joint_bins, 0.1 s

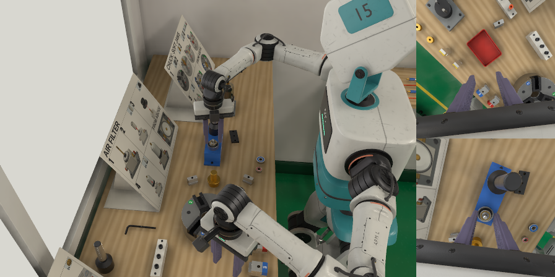R joints 89 30 -86 91 -90 93 -43, 491 -124 93, 0 0 -100, -97 -24 0, 37. L joints 117 78 -101 107 -80 104 -91, 390 412 188, 0 0 -100, 86 -52 0, 50. Torso joints 361. Base. Camera 365 896 1105, 10 -71 -70, -99 -13 -1

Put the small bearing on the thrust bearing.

131 128 130 130 131 132 130 75 128 128 128 128 128 128 128 100 128 128 128 128
